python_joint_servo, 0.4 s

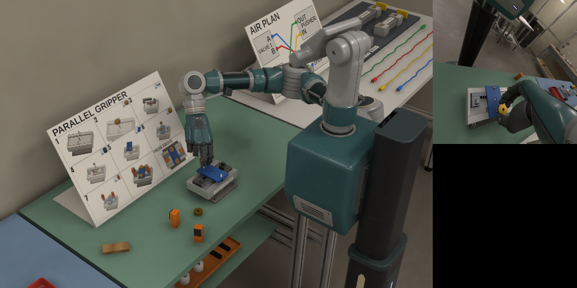R joints 77 31 -77 87 116 -92 -85, 471 -23 94, 1 1 -100, -78 63 0, 18, tips 15 30 124, 24 62 125, 6 63 125, -10 43 56, -22 42 51. Torso joints 624. Base. Camera -443 1046 1162, 51 -63 -59, -78 -63 0
arm.servo_j([1.351, 0.543, -1.346, 1.521, 2.017, -1.607, -1.479])
arm.gripper.move(0.018)
arm.move_thumb(0.015, 0.030, 0.124)
arm.move_index(0.024, 0.062, 0.125)
arm.move_middle(0.006, 0.063, 0.125)
arm.move_ring(-0.010, 0.043, 0.056)
arm.move_little(-0.022, 0.042, 0.051)
torso.move(0.624)
base.move(0.000, 0.000, 0.000)

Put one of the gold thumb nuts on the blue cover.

arm.servo_j([1.343, 0.541, -1.348, 1.516, 2.011, -1.604, -1.484])
arm.gripper.move(0.003)
arm.move_thumb(0.017, 0.046, 0.119)
arm.move_index(0.022, 0.055, 0.123)
arm.move_middle(0.006, 0.055, 0.122)
arm.move_ring(-0.010, 0.044, 0.056)
arm.move_little(-0.021, 0.041, 0.051)
